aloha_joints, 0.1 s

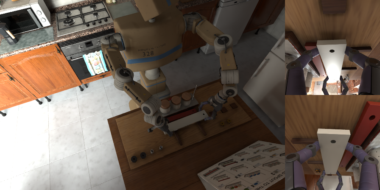R joints 93 5 -109 37 -63 37 -50, 534 -108 55, 0 42 -91, -100 -1 0, 47, tips 0 -32 145, 0 32 146. L joints 95 9 -115 44 -57 39 -44, 534 127 54, 0 -42 -91, 100 0 0, 47, tips 0 31 145, 0 -32 146. Torso joints 525. Base. Camera 860 -330 963, -55 14 -82, 35 94 -7
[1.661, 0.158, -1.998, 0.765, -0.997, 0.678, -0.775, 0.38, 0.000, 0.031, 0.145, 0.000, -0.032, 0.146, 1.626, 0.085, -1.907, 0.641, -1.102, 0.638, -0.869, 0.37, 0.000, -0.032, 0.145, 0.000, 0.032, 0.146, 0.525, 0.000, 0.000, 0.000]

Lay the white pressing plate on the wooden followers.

[1.741, 0.188, -1.946, 0.856, -1.066, 0.661, -0.741, 0.26, 0.000, 0.005, 0.137, 0.000, 0.006, 0.131, 1.702, 0.148, -1.841, 0.749, -1.183, 0.607, -0.853, 0.26, 0.000, -0.005, 0.136, 0.000, -0.007, 0.131, 0.525, 0.000, 0.000, 0.000]
